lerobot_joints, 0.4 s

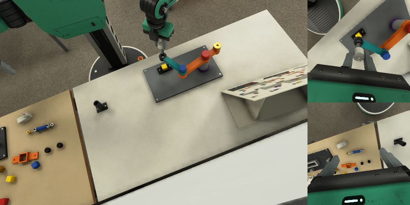R joints 113 64 -79 125 118 -109 67, 399 -291 320, 0 0 -100, 0 100 0, 110. L joints 110 79 -91 131 105 -101 12, 394 360 221, 0 0 -100, 65 76 0, 27. Torso joints 560. Camera 899 310 891, -36 -5 -93, 23 96 -14
{"right_j1.pos": 113.4, "right_j2.pos": 64.5, "right_j3.pos": -79.2, "right_j4.pos": 125.4, "right_j5.pos": 117.9, "right_j6.pos": -109.2, "right_j7.pos": 66.8, "right_grip.pos": 100, "left_j1.pos": 109.9, "left_j2.pos": 79.1, "left_j3.pos": -91.1, "left_j4.pos": 131.1, "left_j5.pos": 105.0, "left_j6.pos": -101.2, "left_j7.pos": 12.5, "left_grip.pos": 24, "t1.pos": 560.5}

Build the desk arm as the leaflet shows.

{"right_j1.pos": 113.4, "right_j2.pos": 64.5, "right_j3.pos": -79.2, "right_j4.pos": 125.5, "right_j5.pos": 117.9, "right_j6.pos": -109.2, "right_j7.pos": 66.8, "right_grip.pos": 100, "left_j1.pos": 109.3, "left_j2.pos": 79.2, "left_j3.pos": -91.3, "left_j4.pos": 131.5, "left_j5.pos": 104.3, "left_j6.pos": -100.5, "left_j7.pos": 12.7, "left_grip.pos": 0, "t1.pos": 560.5}
